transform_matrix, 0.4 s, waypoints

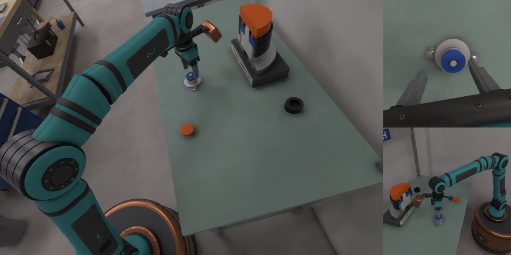R 655 508 75, 0 0 -100, -22 98 0, 72. Base. Camera 530 -109 635, 4 53 -84, 91 -36 -19
matrix: -0.976 -0.219 0.000 0.655 -0.219 0.976 -0.004 0.508 0.001 -0.004 -1.000 0.075; gripper: 0.072
base: 0.000 0.000 0.000

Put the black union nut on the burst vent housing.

matrix: -0.866 -0.500 -0.003 0.669 -0.500 0.866 0.003 0.463 0.001 0.004 -1.000 0.097; gripper: 0.077
